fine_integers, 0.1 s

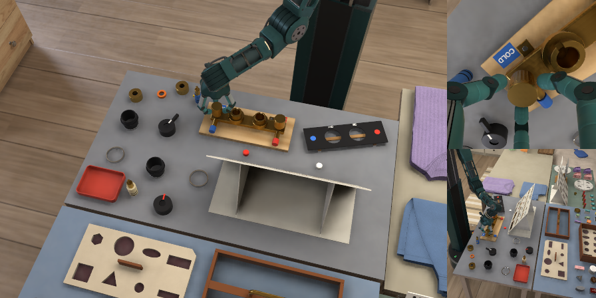R 381 -234 72, -1 -1 -100, 86 51 -1, 41, tips 0 -29 152, 26 15 152, -24 14 152. Base. Camera 1197 227 1321, -46 -25 -85, -43 90 -3
38108,-23444,7201,15590,27262,-220,4103,0,-2874,15238,2624,1515,15220,-2373,1370,15203,0,0,0

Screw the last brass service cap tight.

38112,-23449,7212,15591,27258,-223,4392,0,-3045,15221,2700,1557,15232,-2553,1443,15190,-1,3,0
